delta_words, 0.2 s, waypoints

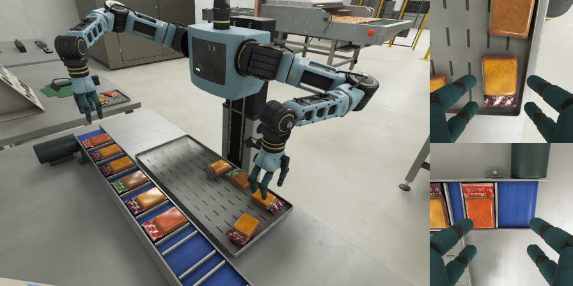R -437 375 787, 0 100 0, -65 0 76, 63, tips 19 -40 131, 19 40 131, -19 40 131, -19 -39 131. L 154 482 530, 1 100 1, 72 -1 69, 57, tips 19 37 131, 19 -37 131, -19 -37 131, -19 37 131. Base. Camera 1388, 0 54 84, 100 -1 0

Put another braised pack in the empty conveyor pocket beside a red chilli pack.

R right 0 open 1t500500500i500501500m500501500r500499500 L left 5 down 22 away 2 tipaway 0t500500500i500500500m500500500r500499500 B500500500
